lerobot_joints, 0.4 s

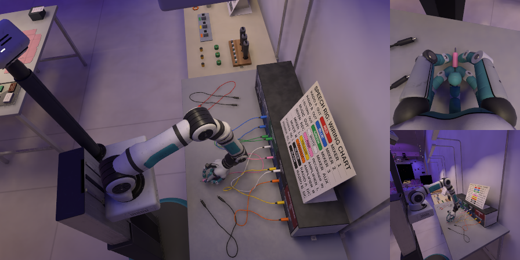R joints -10 69 93 7 60 -33, 393 85 869, -67 -1 -74, 60 59 -54, 21, tips 0 -24 147, 23 -8 147, 3 10 143, 12 -17 93, -10 0 143. Torso joints 876. Base. Camera 360 -472 2225, 2 54 -84, 96 -23 -13
{"j1.pos": -9.8, "j2.pos": 69.5, "j3.pos": 92.6, "j4.pos": 7.1, "j5.pos": 59.5, "j6.pos": -32.8, "grip.pos": 13, "thumb_x.pos": 0.0, "thumb_y.pos": -24.4, "thumb_z.pos": 146.8, "index_x.pos": 22.9, "index_y.pos": -7.9, "index_z.pos": 146.6, "middle_x.pos": 3.1, "middle_y.pos": 10.0, "middle_z.pos": 142.8, "ring_x.pos": 12.4, "ring_y.pos": -17.2, "ring_z.pos": 92.9, "little_x.pos": -10.5, "little_y.pos": -0.1, "little_z.pos": 142.9, "t1.pos": 876.2, "forward.pos": 0.0, "left.pos": 0.0, "turn_left.pos": 0.0}

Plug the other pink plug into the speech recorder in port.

{"j1.pos": -9.8, "j2.pos": 66.7, "j3.pos": 94.7, "j4.pos": 6.9, "j5.pos": 60.3, "j6.pos": -32.7, "grip.pos": 11, "thumb_x.pos": 0.0, "thumb_y.pos": -24.7, "thumb_z.pos": 146.8, "index_x.pos": 22.7, "index_y.pos": -7.8, "index_z.pos": 146.6, "middle_x.pos": -4.9, "middle_y.pos": 3.6, "middle_z.pos": 136.3, "ring_x.pos": 11.9, "ring_y.pos": -16.7, "ring_z.pos": 93.0, "little_x.pos": -1.5, "little_y.pos": 6.0, "little_z.pos": 135.8, "t1.pos": 876.3, "forward.pos": 0.0, "left.pos": 0.0, "turn_left.pos": 0.0}
